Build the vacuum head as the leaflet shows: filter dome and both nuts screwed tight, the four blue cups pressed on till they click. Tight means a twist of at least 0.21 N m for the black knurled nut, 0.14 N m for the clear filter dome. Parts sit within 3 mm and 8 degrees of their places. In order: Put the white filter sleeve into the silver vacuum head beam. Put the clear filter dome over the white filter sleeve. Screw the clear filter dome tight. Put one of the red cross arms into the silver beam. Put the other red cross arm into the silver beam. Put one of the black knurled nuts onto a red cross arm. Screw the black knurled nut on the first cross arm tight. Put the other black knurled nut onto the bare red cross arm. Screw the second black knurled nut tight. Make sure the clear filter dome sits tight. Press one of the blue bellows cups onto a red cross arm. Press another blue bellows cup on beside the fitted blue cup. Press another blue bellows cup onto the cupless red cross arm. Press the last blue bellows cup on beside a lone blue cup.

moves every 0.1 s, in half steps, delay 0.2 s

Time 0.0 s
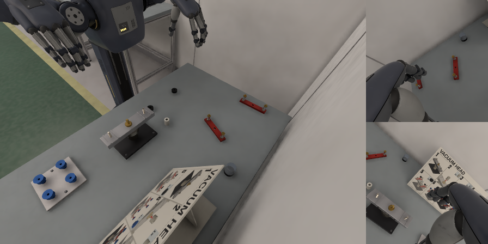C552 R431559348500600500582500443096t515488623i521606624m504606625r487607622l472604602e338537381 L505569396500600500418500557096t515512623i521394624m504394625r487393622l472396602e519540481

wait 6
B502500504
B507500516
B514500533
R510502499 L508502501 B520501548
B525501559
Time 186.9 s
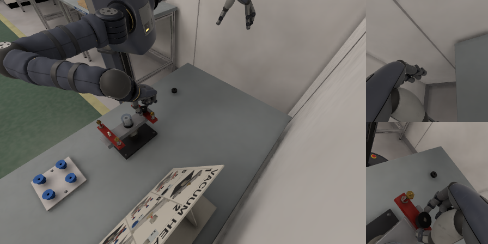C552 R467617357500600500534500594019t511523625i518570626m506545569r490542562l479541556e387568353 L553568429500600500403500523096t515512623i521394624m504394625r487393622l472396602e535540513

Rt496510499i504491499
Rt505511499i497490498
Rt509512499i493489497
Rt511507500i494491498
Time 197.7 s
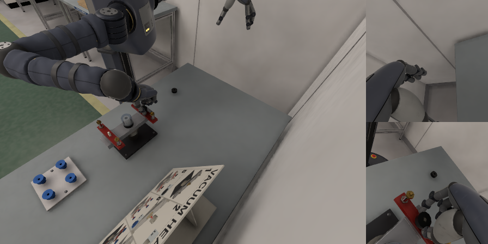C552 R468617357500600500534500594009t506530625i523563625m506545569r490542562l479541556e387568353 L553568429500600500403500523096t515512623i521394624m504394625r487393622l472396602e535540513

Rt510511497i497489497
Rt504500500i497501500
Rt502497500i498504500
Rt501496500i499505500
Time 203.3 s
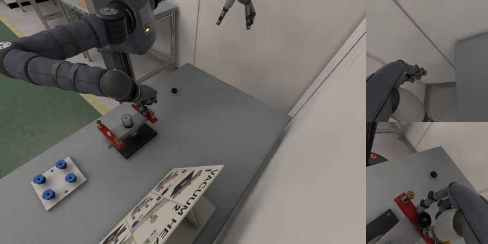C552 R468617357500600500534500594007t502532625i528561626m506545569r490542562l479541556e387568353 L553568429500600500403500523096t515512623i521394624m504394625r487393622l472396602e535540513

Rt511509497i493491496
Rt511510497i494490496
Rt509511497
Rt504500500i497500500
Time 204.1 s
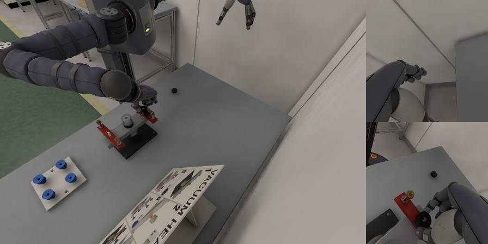C552 R468617357500600500534500594016t514525625i515568626m506545569r490542562l479541556e387568353 L553568429500600500403500523096t515512623i521394624m504394625r487393622l472396602e535540513

Rt486504500i513496500
Rt484508500i514493500
Rt491509500i509492500
Rt500510499i501491499
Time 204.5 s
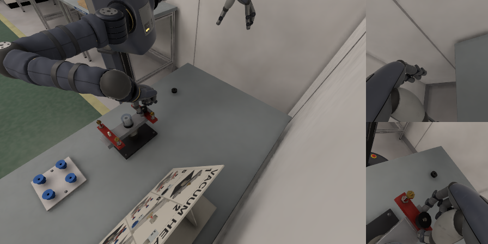C552 R467617357500600500534500594016t504525625i526567626m506545569r490542562l479541556e387568353 L553568429500600500403500523096t515512623i521394624m504394625r487393622l472396602e535540513

Rt508511499i495489498
Rt509511499i493489497
Rt510506500i495492498
Ri495492497
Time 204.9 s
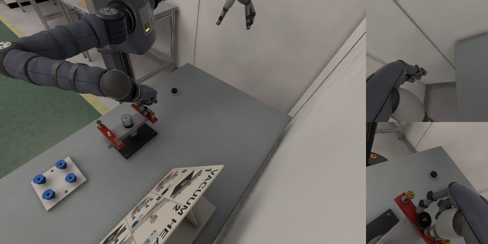C552 R467617357501600500534500594003t500535624i530559626m506545569r490542562l479541556e387568353 L553568429500600500403500523096t515512623i521394624m504394625r487393622l472396602e535540513

Rt511506499i494493497
Rt511506498i493493496
Rt512507497i493492496
Rt512508497i494492496
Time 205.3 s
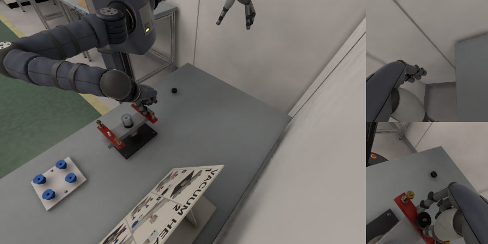C552 R467617357500600500534500594006t503532625i527561626m506545569r490542562l479541556e387568353 L553568429500600500403500523096t515512623i521394624m504394625r487393622l472396602e535540513

Rt511510497i494491497
Rt510511497i495490497
hold
Rt503498500i497502500
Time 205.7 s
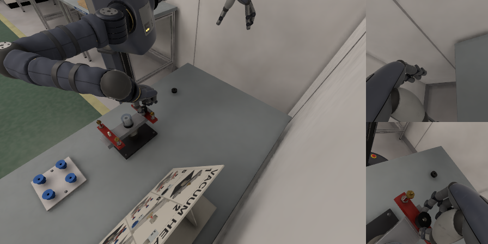C552 R468617357500600500534500594012t511528625i519565626m506545569r490542562l479541556e387568353 L553568429500600500403500523096t515512623i521394624m504394625r487393622l472396602e535540513

Rt502495500i499504500
Rt500496500i500504500
Rt495498500i506502500
Rt488502500i512498500
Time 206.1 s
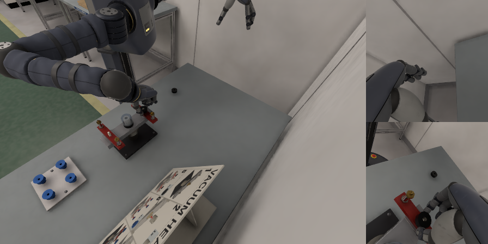C552 R467617357500600500534500594017t514525625i515568626m506545569r490542562l479541556e387568353 L553568429500600500403500523096t515512623i521394624m504394625r487393622l472396602e535540513

Rt485506500i515494500
Rt488509500i511492500
Rt496509499i504492499
Rt504511499i496490498
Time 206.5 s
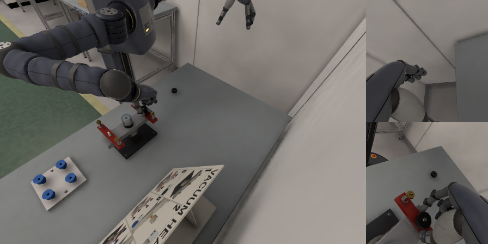C552 R467617357501600500534500594014t501527625i529566626m506545569r490542562l479541556e387568353 L553568429500600500403500523096t515512623i521394624m504394625r487393622l472396602e535540513

Rt509512499i493488497
Rt510507500i494492498
hold
Rt510506499i495493497
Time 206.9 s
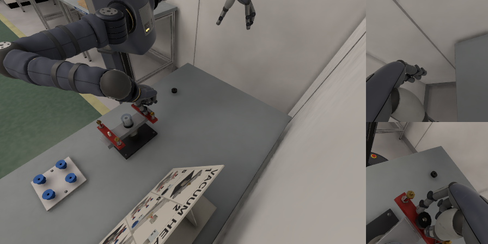C552 R467617357501600500534500594003t500534624i529559625m506545569r490542562l479541556e387568353 L553568429500600500403500523096t515512623i521394624m504394625r487393622l472396602e535540513

Rt511506499i494493497
Rt512507498i493493497
Rt512508498i493492497
Rt512509497i494491496
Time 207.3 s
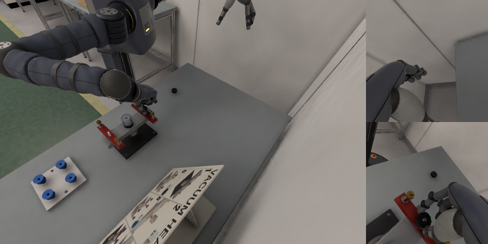C552 R467617357500600500534500594007t503531625i526562626m506545569r490542562l479541556e387568353 L553568429500600500403500523096t515512623i521394624m504394625r487393622l472396602e535540513

Rt512510497i495490497
Ri496490497
Rt504500500i496501500
Rt502497500i498504500
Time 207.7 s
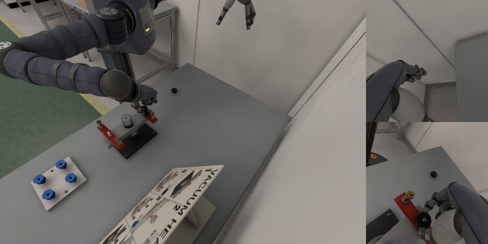C552 R468617357501600500534500594012t510528625i518565626m506545569r490542562l479541556e387568353 L553568429500600500403500523096t515512623i521394624m504394625r487393622l472396602e535540513

Rt501496499i500505499
Rt498498499i504503499
Rt491500500i510500500
Rt485505500i514495500
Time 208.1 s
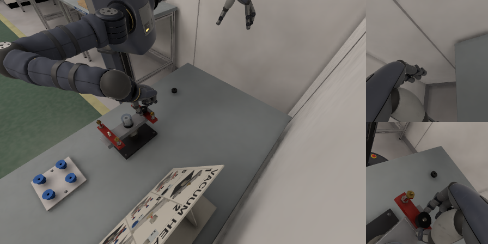C552 R467617357501600500534500594018t514524624i515569625m506545569r490542562l479541556e387568353 L553568429500600500403500523096t515512623i521394624m504394625r487393622l472396602e535540513

Rt485508500i513492500
Rt492509500i507492500
Rt501510500i499491499
Rt508512499i494489498
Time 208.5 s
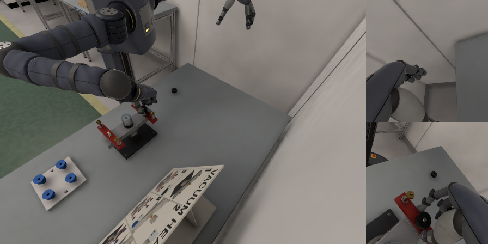C552 R467617357501600500534500594011t498528625i531564625m506545569r490542562l479541556e387568353 L553568429500600500403500523096t515512623i521394624m504394625r487393622l472396602e535540513

Rt509511499i493489497
Rt510507500i495492498
Rt510506499i495492497
Rt511506499i494492497
